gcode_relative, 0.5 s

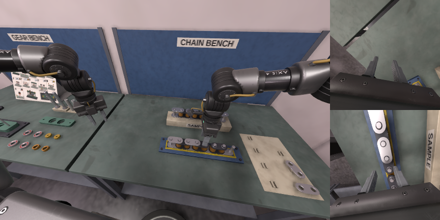R 469 -102 118, -9 -1 -100, 100 5 -9, 46. L 430 405 171, 0 0 -100, 68 -73 0, 39. Base. Camera 133 18 563, 74 15 -66, 20 -98 0

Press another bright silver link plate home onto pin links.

T1 G91 G1 X-13.6 Y-95.2 Z3.4 A0.6 B-1.9 C0.0 S45.7
